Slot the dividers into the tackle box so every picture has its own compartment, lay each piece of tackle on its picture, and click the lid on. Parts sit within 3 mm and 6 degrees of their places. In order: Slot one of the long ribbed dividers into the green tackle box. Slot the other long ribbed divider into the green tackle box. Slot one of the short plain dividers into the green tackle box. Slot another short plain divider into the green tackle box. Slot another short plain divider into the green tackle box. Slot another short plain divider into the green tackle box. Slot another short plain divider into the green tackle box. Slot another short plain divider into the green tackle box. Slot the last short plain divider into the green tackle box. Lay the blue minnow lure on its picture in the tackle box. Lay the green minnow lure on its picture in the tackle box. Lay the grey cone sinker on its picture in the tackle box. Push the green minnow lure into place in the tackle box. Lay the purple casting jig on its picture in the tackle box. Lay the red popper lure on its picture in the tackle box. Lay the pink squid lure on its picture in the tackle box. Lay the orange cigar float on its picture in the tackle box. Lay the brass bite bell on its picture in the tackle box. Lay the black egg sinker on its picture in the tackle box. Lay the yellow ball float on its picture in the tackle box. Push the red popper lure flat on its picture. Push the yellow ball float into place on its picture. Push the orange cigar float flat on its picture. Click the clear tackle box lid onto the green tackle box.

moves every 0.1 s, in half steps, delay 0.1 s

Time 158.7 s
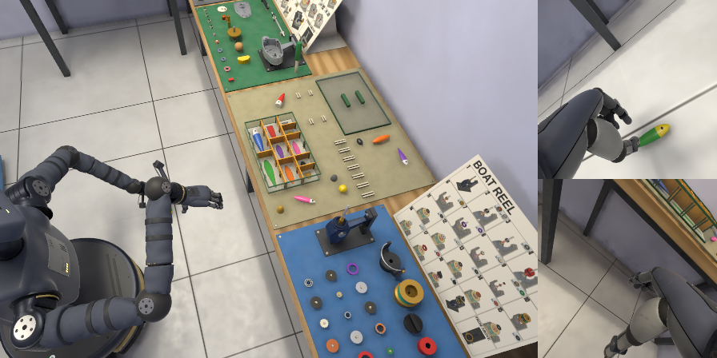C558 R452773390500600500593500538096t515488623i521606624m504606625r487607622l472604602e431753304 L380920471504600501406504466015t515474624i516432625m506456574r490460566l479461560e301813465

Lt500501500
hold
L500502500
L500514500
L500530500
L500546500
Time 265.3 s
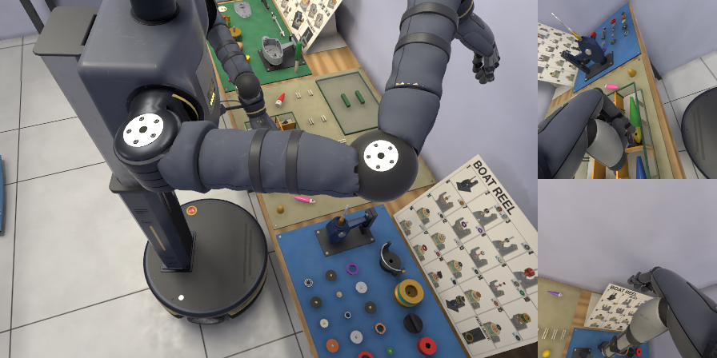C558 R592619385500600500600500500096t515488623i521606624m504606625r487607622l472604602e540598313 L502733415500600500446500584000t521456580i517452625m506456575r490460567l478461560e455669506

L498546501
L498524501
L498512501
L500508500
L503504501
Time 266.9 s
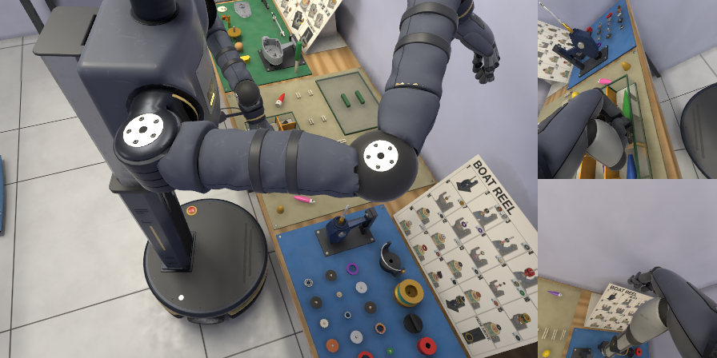C558 R592619385500600500600500500096t515488623i521606624m504606625r487607622l472604602e540598313 L502739415500600501446500584000t521456580i517452625m506456575r490460567l478461560e454670505

L535452495511500513500
L566464494522500524500
L583478492527500531500
L581490493525500531500
L562494494519502523500
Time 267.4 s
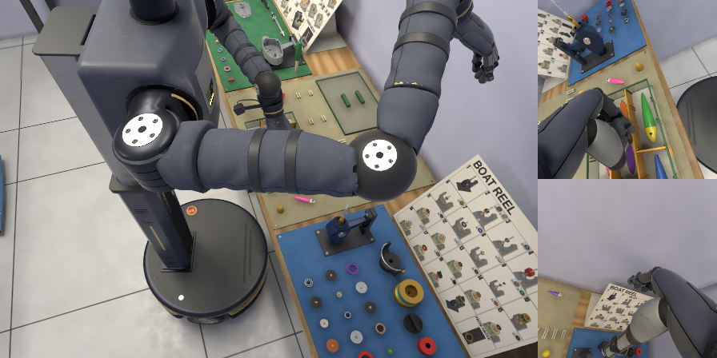C558 R592619385500600500600500500096t515488623i521606624m504606625r487607622l472604602e540598313 L513729415485598513447481583000t521456580i517452625m506456575r490460567l478461560e470676499

L539496496512502515500
L516498498507500506500
hold
hold
hold
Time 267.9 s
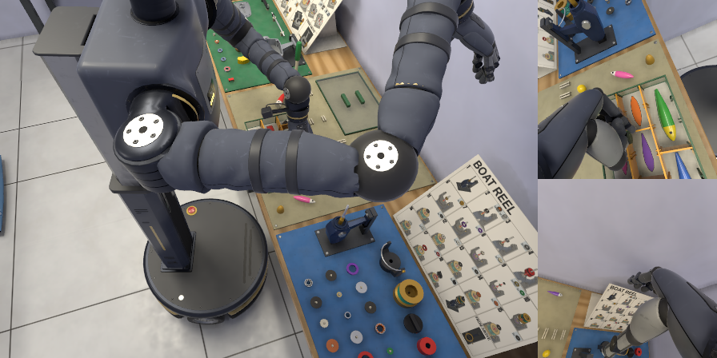C558 R592619385500600500600500500096t515488623i521606624m504606625r487607622l472604602e540598313 L522728414473594523451466580000t521456580i517452625m506456575r490460567l478461560e483679491

L490502495496500495500
L475504490490500491500
L456506485485500482500
L443508479480500476500
L438512477477500474500
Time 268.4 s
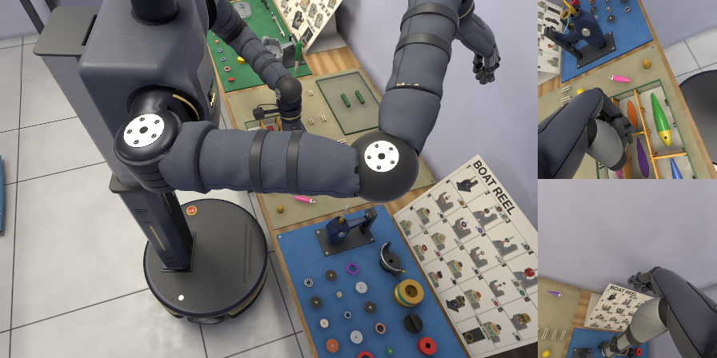C558 R592619385500600500600500500096t515488623i521606624m504606625r487607622l472604602e540598313 L517729412480597517449475582000t521456580i517452625m506456575r490460567l478461560e477679494

L442514477478500476500
L457514482482500481500
L474510488489500487500
L488506496
hold
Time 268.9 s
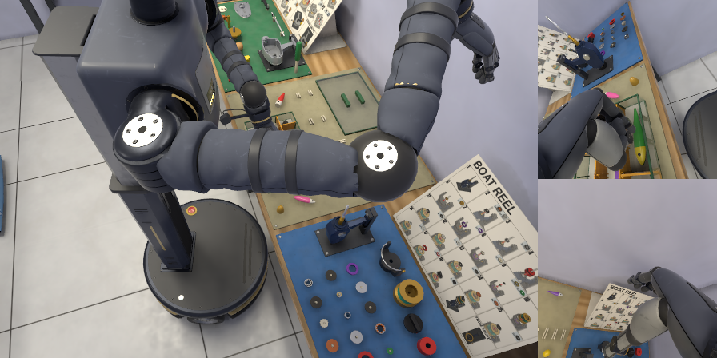C558 R592619385500600500600500500096t515488623i521606624m504606625r487607622l472604602e540598313 L505733406499600501446499584000t521456580i517452625m506456575r490460567l478461560e459677499

hold
hold
L499528498
L497552499
L497544499
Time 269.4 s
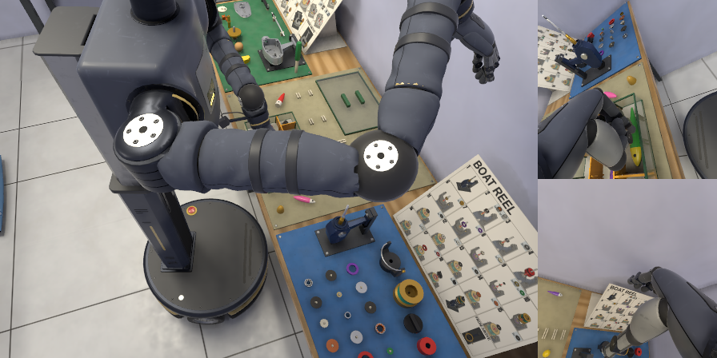C558 R592619385500600500600500500096t515488623i521606624m504606625r487607622l472604602e540598313 L505737406499600500446499584000t521456580i517452625m506456575r490460567l478461560e458677498

L500524500
L500512500
L500506500
L502502499
hold
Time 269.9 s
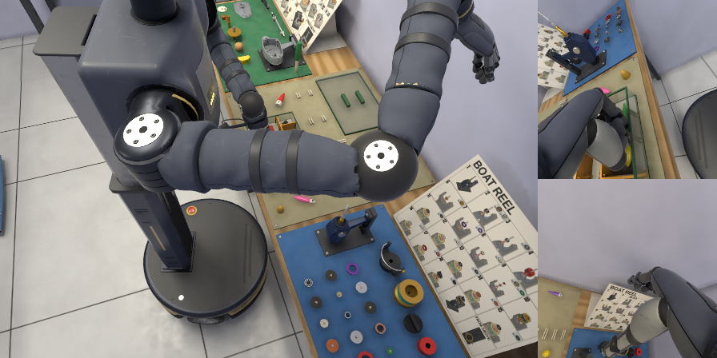C558 R592619385500600500600500500096t515488623i521606624m504606625r487607622l472604602e540598313 L505742406499600500446499584000t521456580i517452625m506456575r490460567l478461560e457678497

L503500501
hold
hold
hold
L497498499
L497494499
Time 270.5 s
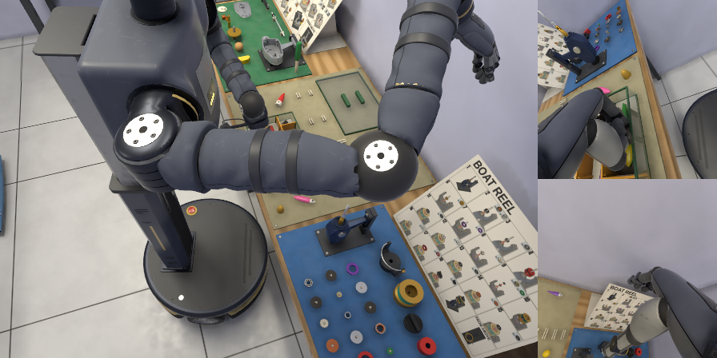C558 R592619385500600500600500500096t515488623i521606624m504606625r487607622l472604602e540598313 L505742406500600500446499584000t521456580i517452625m506456575r490460567l478461560e458678497

L497486499
L500478500
L500464500
L503452503
L518454519507500508500
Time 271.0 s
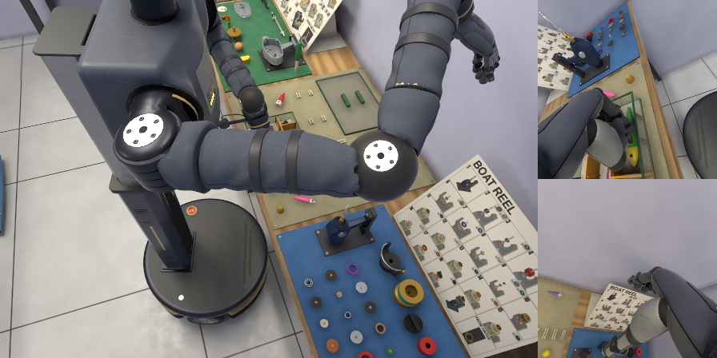C558 R592619385500600500600500500096t515488623i521606624m504606625r487607622l472604602e540598313 L505734406500600500446500584000t521456580i517452625m506456575r490460567l478461560e458677498

L536466538515500516500
L553480555519500523500
L558488563523500526500
L554492559520500524500
L544496548517500521500
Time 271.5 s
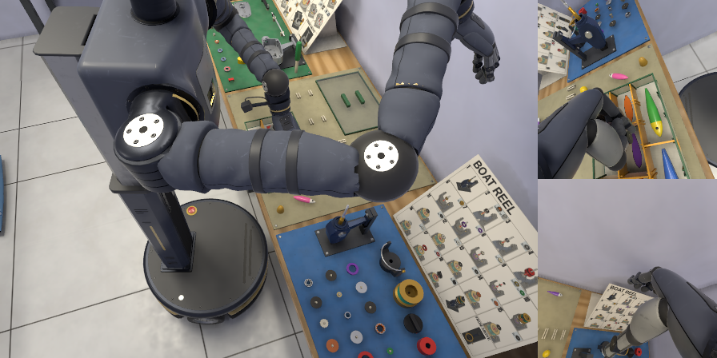C558 R592619385500600500600500500096t515488623i521606624m504606625r487607622l472604602e540598313 L515729419483597515448478582000t521456580i517452625m506456575r490460567l478461560e471673501

L530500534512500515500
L519500521509500507500
L509500512
L503500503501500502500
hold
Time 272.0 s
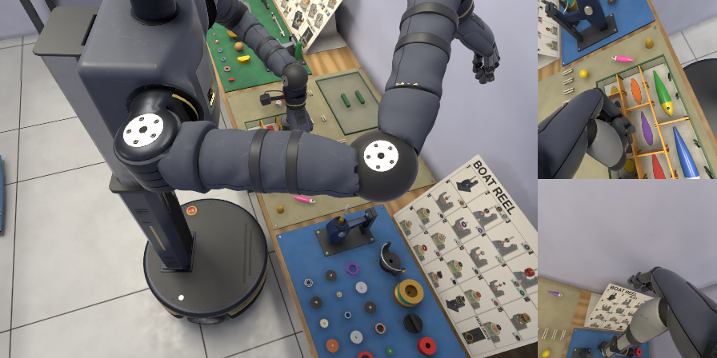C558 R592619385500600500600500500096t515488623i521606624m504606625r487607622l472604602e540598313 L521729426474594523450467580000t521456580i517452625m506456575r490460567l478461560e479671501

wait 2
Lt500500508i499491502
Lt498508529i497473504
Lt496532543i498454502l501500500
Lt495551534i499454499
Lt496546516i500463495
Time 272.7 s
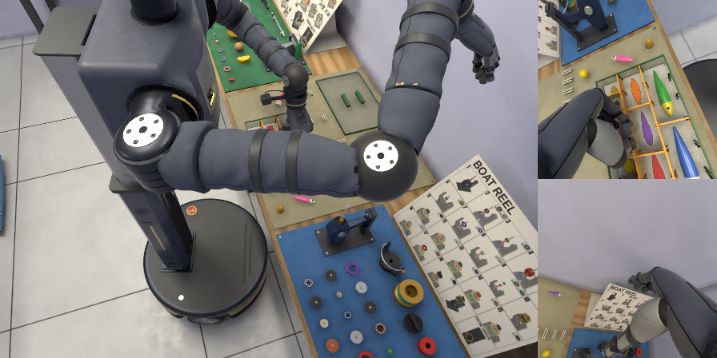C558 R592619385500600500600500500096t515488623i521606624m504606625r487607622l472604602e540598313 L521729426473594523451466580005t519463608i515431629m506456575r490460567l478461560e479671501

Lt498529501
Lt499512498
hold
L503500501t500494501i500504502
L516500503499494498500t500489501i500512502
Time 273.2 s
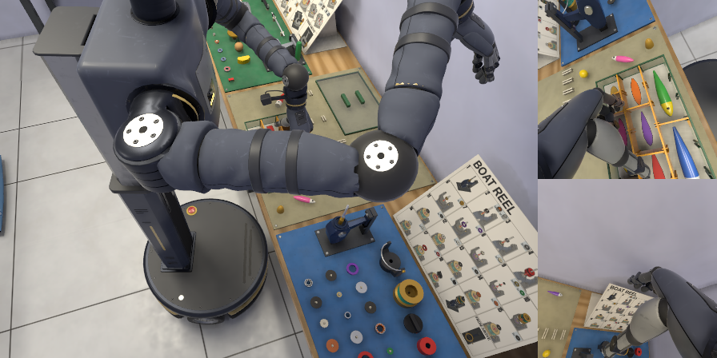C558 R592619385500600500600500500096t515488623i521606624m504606625r487607622l472604602e540598313 L521729426473594523451466580071t515512623i515394624m506456575r490460567l478461560e479671501

L536500504499488496500t500488501
L562500504496478495500t500490498i500513496
L586500506495468491500t500490492i500511491
L608500508494460489500t500488484i500512484
L623502509493456488500t501489485i501511486
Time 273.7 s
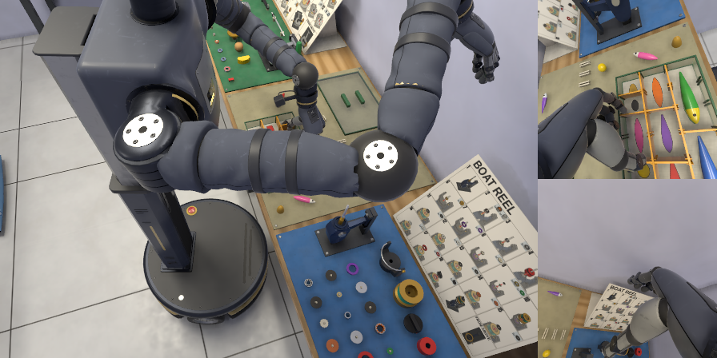C558 R592619385500600500600500500096t515488623i521606624m504606625r487607622l472604602e540598313 L534729427474595516437471572045t515495623i515413622m506456575r490460567l478461560e482673499

L631502508494452485500t501489489i501510491
L629502509496452484500t502488495i502510497
L629502509498452484500t501487498i501510499
L629502509498452484500t501490499i501511500
L631502508500450483500i500505500
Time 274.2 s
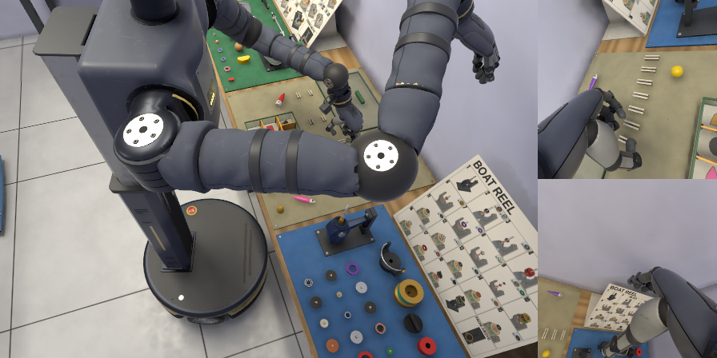C558 R592619385500600500600500500096t515488623i521606624m504606625r487607622l472604602e540598313 L568730429481598502410482540018t517476607i517430608m506456575r490460567l478461560e492678488

L631502506502450482500t500497500i500505500
L631504506504452481500i500501499
L626504506506452483500t500500498i502508497m500500498r500499498l501499499
L611502505505458485500t500501500i500501500m499500500r500500499l501500500
L591502502506466487500t500497499i500503499m500500499r500500499l500500499
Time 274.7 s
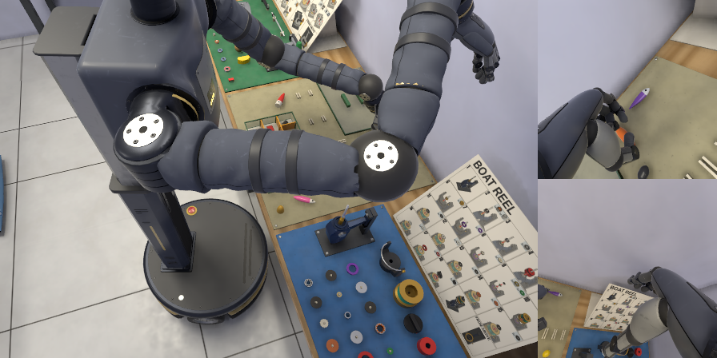C558 R592619385500600500600500500096t515488623i521606624m504606625r487607622l472604602e540598313 L606731431497600498400497492007t517470605i519440606m507456574r490460566l479461559e512677463

L563502504505476490500t501490497i501507497m500500498r500500498l500500498
L541500501503484492500t500499500i500501500m500500501r500500501l500499500
L520500501i499496502m500500501r500500501l500500501
hold
L499500503502500499500t500502501
